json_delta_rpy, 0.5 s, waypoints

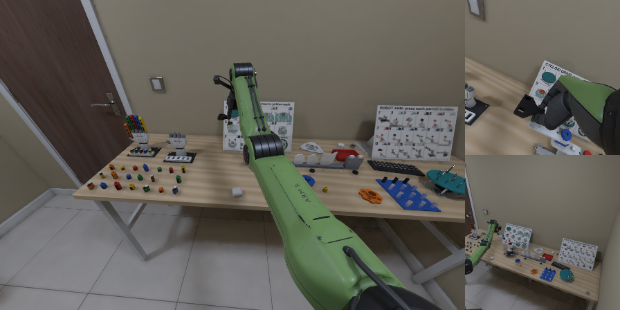R 759 -317 277, 13 17 -98, 86 -51 3, 4, tips 16 33 124, 16 59 125, 6 45 62, -10 43 56. Base. Head -25 35. Camera 130 -38 538, 74 -35 -57, -42 -91 0

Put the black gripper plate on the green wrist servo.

{"arm": {"position": {"x": 0.1, "y": -0.1, "z": -13.8}, "grip": 0.00, "thumb": {"thumb_x": 2.3, "thumb_y": 27.5, "thumb_z": -12.4}, "index": {"index_x": 5.5, "index_y": -27.4, "index_z": -13.4}, "middle": {"middle_x": 0.0, "middle_y": 0.0, "middle_z": -0.1}, "ring": {"ring_x": 0.0, "ring_y": 0.0, "ring_z": -0.1}}}
